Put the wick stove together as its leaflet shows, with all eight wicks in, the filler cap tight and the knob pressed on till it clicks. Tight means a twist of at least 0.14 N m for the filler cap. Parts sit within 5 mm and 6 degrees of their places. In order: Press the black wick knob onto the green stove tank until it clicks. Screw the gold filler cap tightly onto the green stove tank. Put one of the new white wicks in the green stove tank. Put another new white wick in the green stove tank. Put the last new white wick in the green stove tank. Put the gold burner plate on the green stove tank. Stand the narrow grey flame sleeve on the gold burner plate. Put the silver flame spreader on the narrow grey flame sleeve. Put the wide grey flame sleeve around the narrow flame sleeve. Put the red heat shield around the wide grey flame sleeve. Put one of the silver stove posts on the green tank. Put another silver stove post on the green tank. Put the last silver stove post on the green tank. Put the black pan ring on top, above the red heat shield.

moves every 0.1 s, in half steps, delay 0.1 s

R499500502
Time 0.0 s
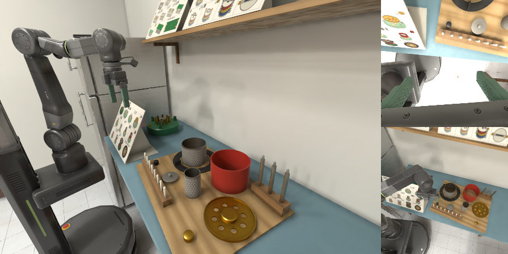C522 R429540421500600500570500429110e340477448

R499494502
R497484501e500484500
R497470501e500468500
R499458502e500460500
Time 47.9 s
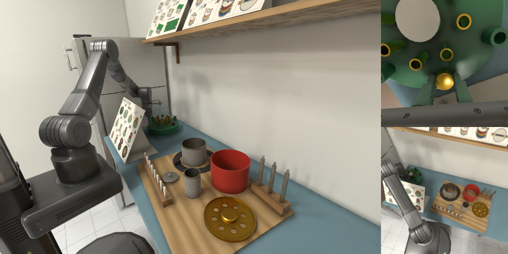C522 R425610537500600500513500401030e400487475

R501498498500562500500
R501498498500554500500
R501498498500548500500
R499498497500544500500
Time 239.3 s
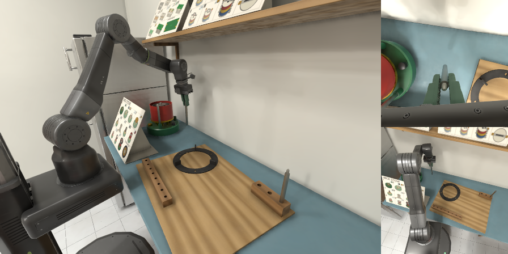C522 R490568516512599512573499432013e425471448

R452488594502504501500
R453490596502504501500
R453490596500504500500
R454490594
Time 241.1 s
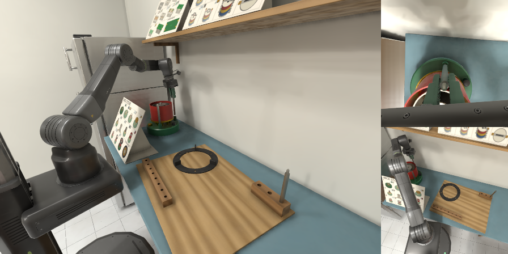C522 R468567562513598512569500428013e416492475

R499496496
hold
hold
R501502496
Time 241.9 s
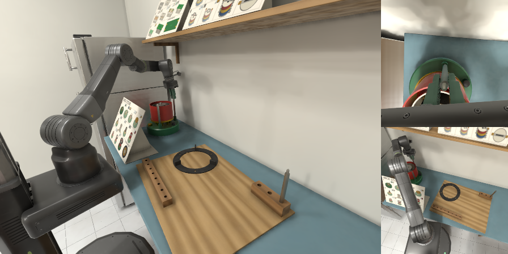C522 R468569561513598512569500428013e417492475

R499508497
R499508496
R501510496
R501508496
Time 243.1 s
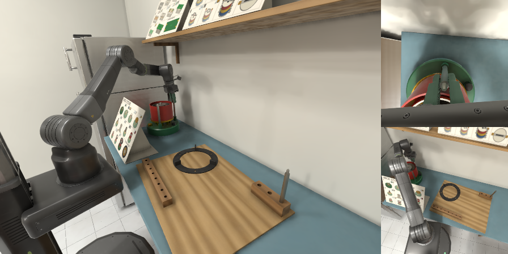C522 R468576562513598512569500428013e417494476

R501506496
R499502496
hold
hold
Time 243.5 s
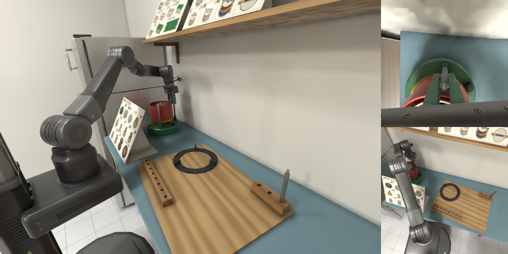C522 R468578562513598512569500428013e417495476

R501498496500500500516
hold
hold
hold
R499498497
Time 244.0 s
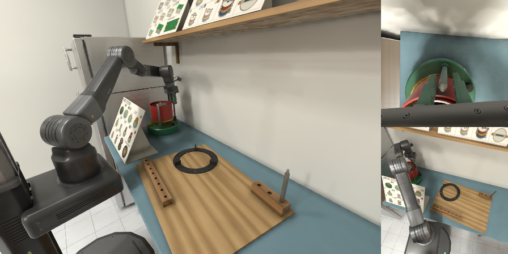C522 R468578561513598512569500428029e417495476

hold
R499490497
R499472497
R501456498
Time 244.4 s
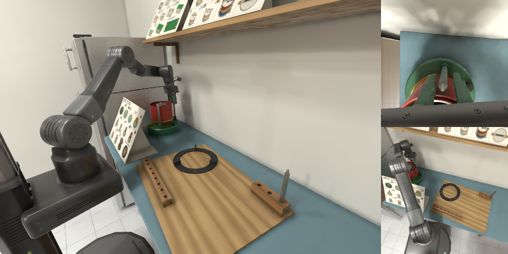C522 R468576561513598512569500428029e417494476

R501446498
R503448491
R509458472
R520472448
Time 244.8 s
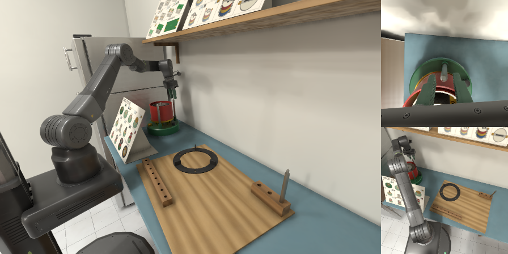C522 R469566560513598512569500428029e417490473

R532480424
R539484408
R540488399
R540490399
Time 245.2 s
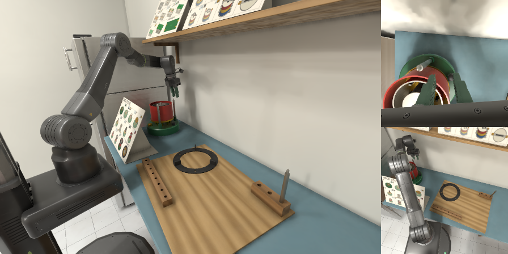C522 R476562544513598513569500428029e419478460

R544492401
R544496399
R544498399
R546496401
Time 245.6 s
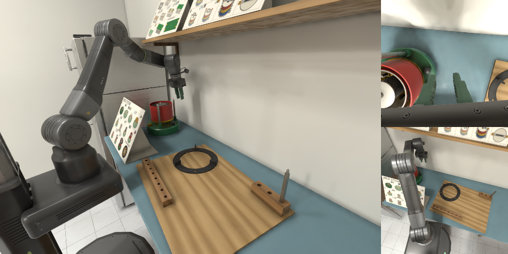C522 R485561522513598513569500428029e422469447

R547498402
R549500403
R551502405
R551502405
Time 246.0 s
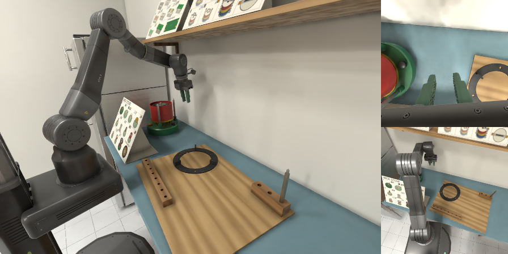C522 R496561501513598513569501428029e426464437

R552504406
R552506406
R552508406
R551508405
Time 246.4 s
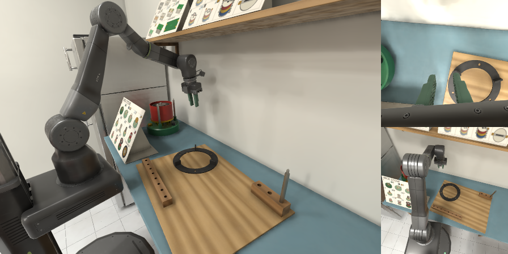C522 R508563480512598513569501428029e431463429

R551508405
R549510404498502499500
R548512406498506499500
R548512406500512500500
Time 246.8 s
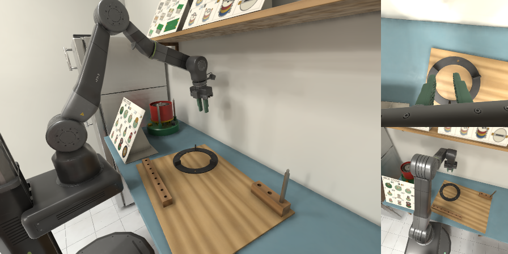C522 R519565459512598512568500427029e437463421

R547510404500518500500
R549508403498522499500
R549506404499524497500
R551506405499526497500
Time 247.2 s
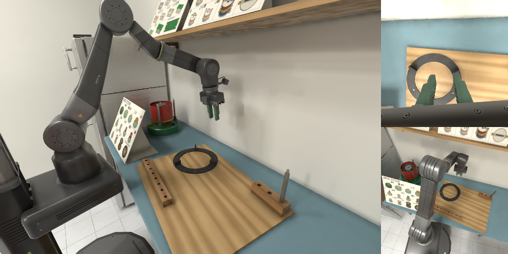C522 R529567441514599511559501420029e442465416

R551506405500528500500
R551506405500528500500
R551506405498528499500
R550506407498526499500
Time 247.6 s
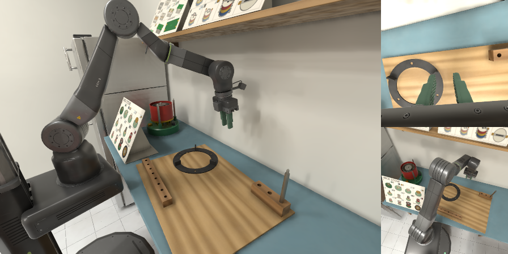C522 R541569420516598508542501409029e450468409

R550504407500522500500
R550504407501518498500
R550506407499510497500
R552506408498504499500
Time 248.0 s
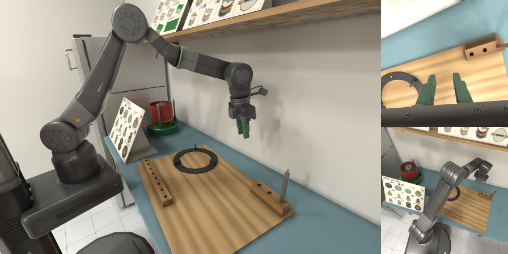C522 R554571397517598505525500403029e461476399

R552506408
R551508410
R549508409
R547508415
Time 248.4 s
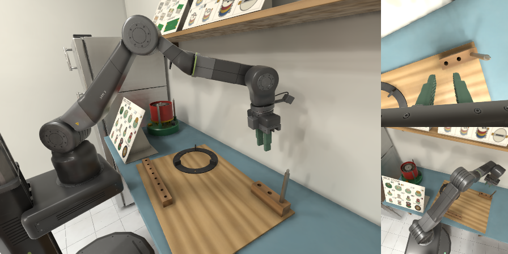C522 R566573376517599504524500403029e471486389

R542510425
R532512441
R519512462
R509508480
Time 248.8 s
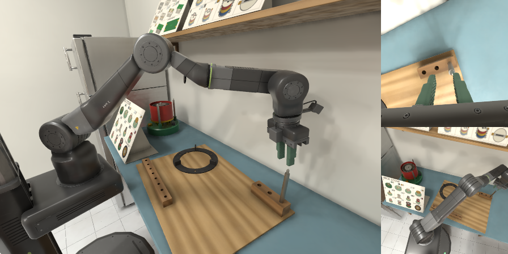C522 R575576361517599504524500403029e478496383

R501502492
hold
hold
hold
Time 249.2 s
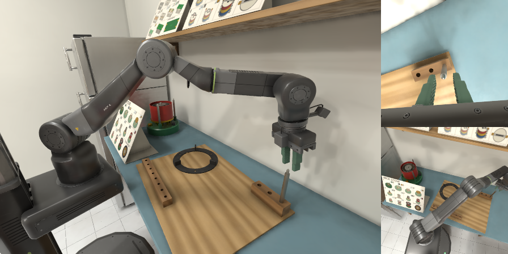C522 R576577360517598504524500403029e479497382

hold
hold
R495498503
hold
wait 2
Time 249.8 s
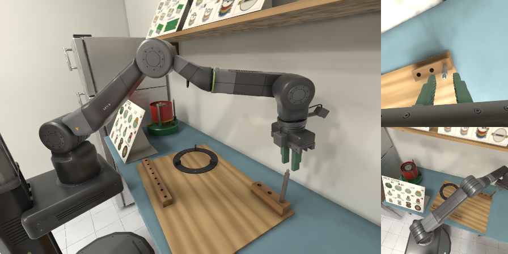C522 R576577360517598504524500403029e479497382

R496510501
R496524501
R496530501
R496530501
R497532501
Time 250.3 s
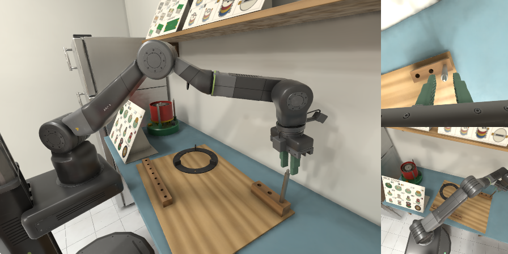C522 R575582360517599504524500403029e480498382

R498532499
R498526499
R496520499
R496510501
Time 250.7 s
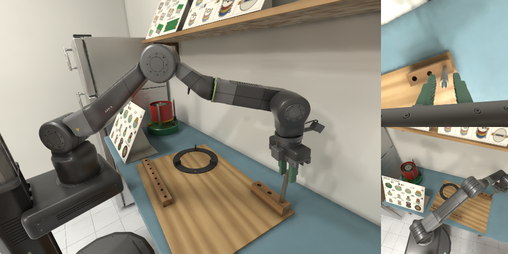C522 R576589360517598504524500403029e481501382

hold
hold
R498496499500502500478
hold
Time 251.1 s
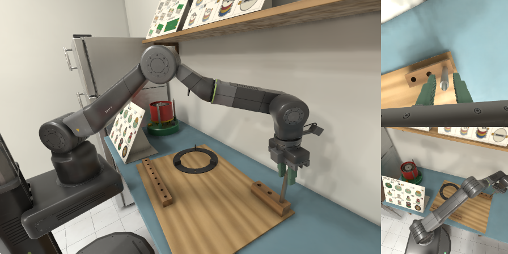C522 R575590360517598504524500403029e481501382

hold
hold
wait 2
R496496501
R496480501
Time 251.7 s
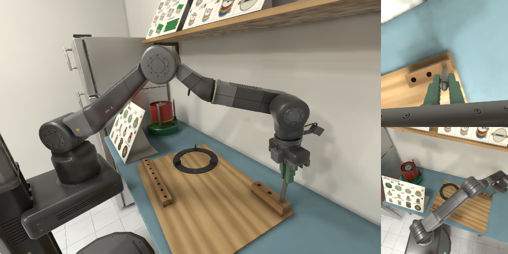C522 R575590360517599504523500403013e481501382

R497460501
R498446499
R495444503
R485452512
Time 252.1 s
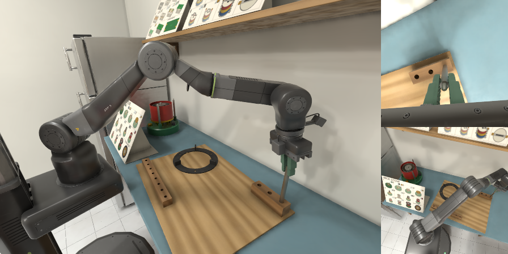C522 R575580360517599504523500403013e479497383

R472462527
R453472547
R434476565
R425480574
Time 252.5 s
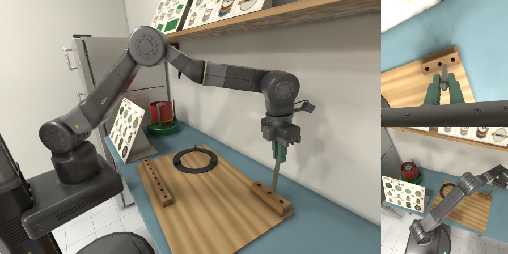C522 R566574370517598504523500403013e470485388

R424484576
R426486577
R425488578
R423488578
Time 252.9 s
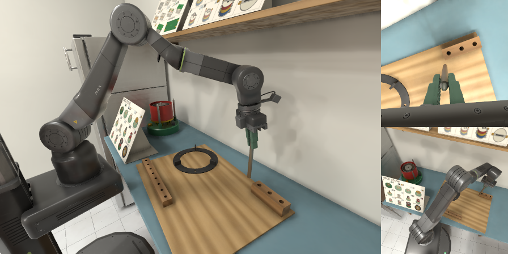C522 R552571385517598504523499403013e461475394

R423488578
R425488578
R427490581
R427490581
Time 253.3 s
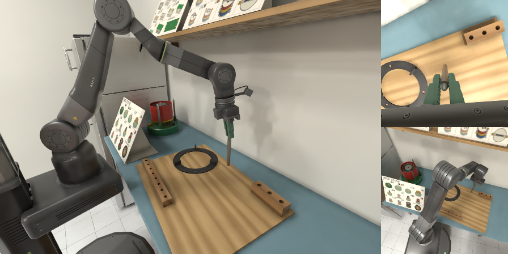C522 R534569404517598503523499403013e444463403

R427490581
R427490579502504501500
R429488580502508501500
R429488582500512500500
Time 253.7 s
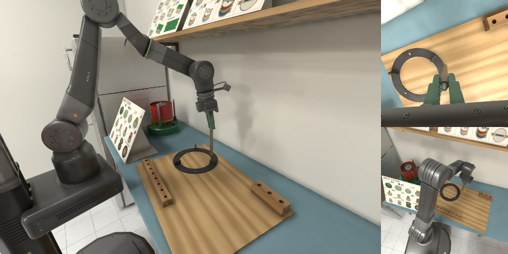C522 R519567422517598503520500402013e432458408

R430488582500514500500
R430488582500514500500
R432488583502516501500
R432488583502518501500
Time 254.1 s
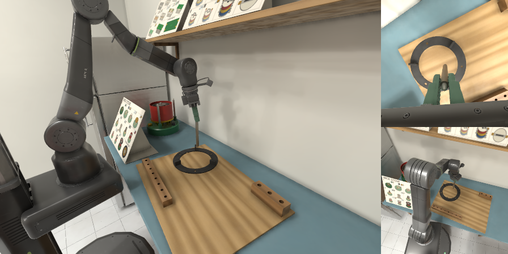C522 R504565440518598501508500400013e422455413

R432488583500518500500
R432488583500518500500
R432488583502518501500
R431490580502518501500
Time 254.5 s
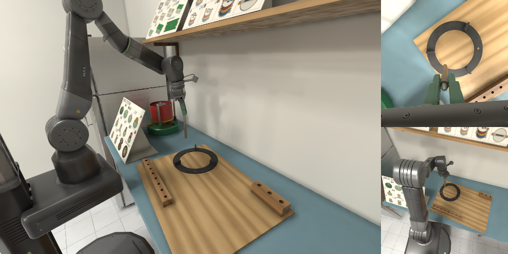C522 R489563459518598499494500400013e414454418

R429490580502518501500
R429490580502520501500
R428492577502520501500
R426494577499520502500
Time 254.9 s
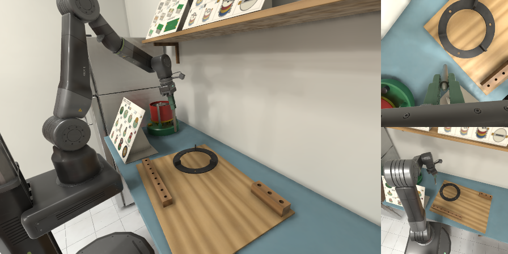C522 R473561477518598496480500402013e409454423

R425494574499520502500
R423496573502518501500
R422496571502518501500
R423496571502518501500
